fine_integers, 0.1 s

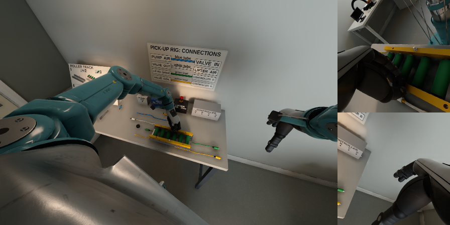R 458 -115 347, 0 0 -100, 100 0 0, 96, tips 15 -12 123, 21 106 124, 4 106 125. L 465 266 72, 0 0 -100, 26 97 0, 20, tips 16 -28 125, 24 -64 125, 6 -63 125. Base. Head 35 47. Camera 102 46 667, 56 39 -73, 57 -82 0
45846,-11452,34688,22209,22219,-5,9600,1502,-1202,12308,2122,10562,12425,404,10632,12533,46522,26586,7171,4043,31124,31,2046,1644,-2809,12452,2389,-6402,12498,587,-6309,12478,0,0,0,6125,8212

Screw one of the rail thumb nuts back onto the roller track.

45861,-11444,34672,22211,22218,-11,9600,1500,-1198,12309,2123,10560,12426,403,10630,12534,46541,26513,7324,1932,31329,32,2263,1643,-2651,12451,2395,-6548,12500,587,-6459,12478,-2,12,0,6124,8212
